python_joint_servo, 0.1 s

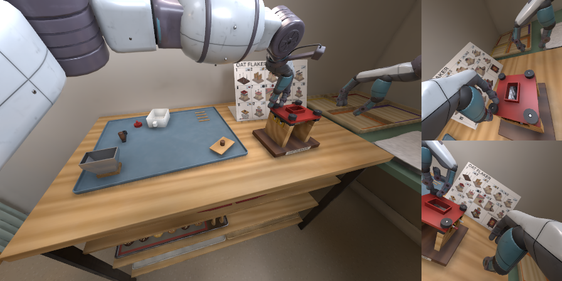R joints 138 89 -86 100 91 -62 7, 704 -590 166, 11 5 -99, 99 11 11, 45, tips 22 25 153, 29 90 155, 6 91 154. L joints 147 2 -98 80 87 -57 43, 760 -323 169, 0 0 -100, -75 67 0, 0, tips 6 -44 153, 38 -71 155, 9 -56 86. Torso joints 277. Camera 264 -9 397, 78 -8 -62, -11 -99 0
right.servo_j([2.414, 1.548, -1.509, 1.753, 1.580, -1.080, 0.116])
right.gripper.move(0.045)
right.move_thumb(0.022, 0.025, 0.153)
right.move_index(0.029, 0.090, 0.155)
right.move_middle(0.006, 0.091, 0.154)
left.servo_j([2.562, 0.031, -1.718, 1.402, 1.524, -0.990, 0.742])
left.gripper.move(0.000)
left.move_thumb(0.006, -0.044, 0.153)
left.move_index(0.038, -0.071, 0.155)
left.move_middle(0.009, -0.056, 0.086)
torso.move(0.277)

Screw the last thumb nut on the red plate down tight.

right.move_thumb(0.022, 0.024, 0.153)
left.servo_j([2.562, 0.031, -1.718, 1.402, 1.524, -0.990, 0.741])
left.gripper.move(0.002)
left.move_thumb(0.002, -0.042, 0.153)
left.move_index(0.041, -0.073, 0.155)
